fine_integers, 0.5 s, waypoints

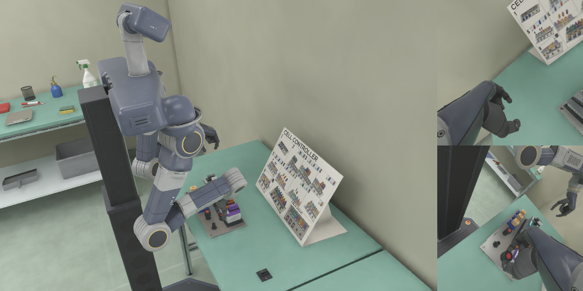R 209 -94 99, 7 -2 -100, -19 98 -3, 10, tips 15 29 124, 15 63 126, 6 45 63, -10 43 56, -22 42 50. L 330 322 145, 0 0 -100, -100 8 0, 24, tips 15 -19 124, 15 -73 125, 7 -43 74, -10 -40 66, -21 -39 59. Base. Camera -126 -1103 986, 29 82 -49, 92 -38 -9
20904,-9381,9937,-2902,30599,-372,1038,1481,2874,12432,1518,6280,12560,618,4544,6251,-1009,4318,5587,-2199,4199,5041,33025,32153,14476,-21273,23099,-23,2392,1514,-1942,12432,1534,-7344,12519,668,-4324,7370,-963,-4002,6624,-2144,-3939,5936,0,0,0

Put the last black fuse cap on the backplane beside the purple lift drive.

18811,-4762,6167,-5433,30783,59,0,1594,4530,11980,1800,4575,11996,614,4547,6245,-1040,4255,5618,-2161,4201,5031,33041,32180,14451,-21274,23101,-19,2400,1457,-1883,12451,1464,-7370,12585,669,-4390,7309,-964,-4003,6634,-2088,-3946,5888,2,-3,0
